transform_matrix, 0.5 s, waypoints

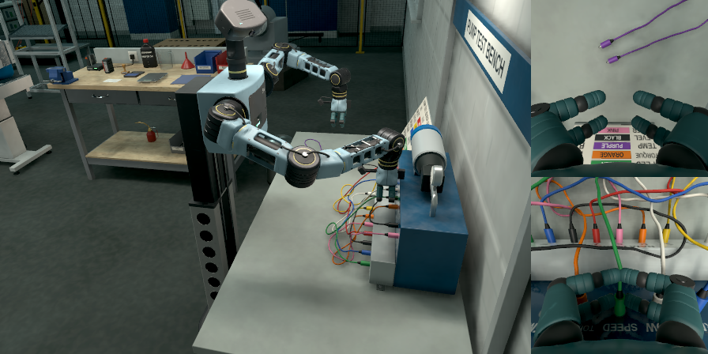R 561 -104 144, 1 0 -100, -1 100 0, 0, tips 19 -5 107, 19 6 108, -19 12 108, -19 -12 107. L 353 396 185, 0 0 -100, 1 100 0, 29, tips 19 22 109, 19 -23 109, -19 -23 109, -19 23 109. Base. Camera 524 -1291 917, -26 83 -50, 96 26 -6
right matrix: -1.000 -0.010 0.005 0.561 -0.010 1.000 0.004 -0.104 -0.005 0.004 -1.000 0.144; gripper: 0.000; thumb: 0.019 -0.005 0.107; index: 0.019 0.006 0.108; middle: -0.019 0.012 0.108; ring: -0.019 -0.012 0.107
left matrix: -1.000 0.007 -0.004 0.353 0.007 1.000 -0.002 0.396 0.004 -0.002 -1.000 0.185; gripper: 0.029; thumb: 0.019 0.022 0.109; index: 0.019 -0.023 0.109; middle: -0.019 -0.023 0.109; ring: -0.019 0.023 0.109
base: 0.000 0.000 0.000

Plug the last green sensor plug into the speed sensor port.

right matrix: -1.000 -0.009 0.004 0.536 -0.009 1.000 0.004 -0.104 -0.004 0.004 -1.000 0.172; gripper: 0.026; thumb: 0.019 -0.022 0.109; index: 0.019 0.024 0.109; middle: -0.019 0.023 0.109; ring: -0.019 -0.023 0.109
left matrix: -0.946 0.323 -0.006 0.312 0.323 0.946 -0.001 0.389 0.005 -0.003 -1.000 0.148; gripper: 0.030; middle: -0.019 -0.024 0.110
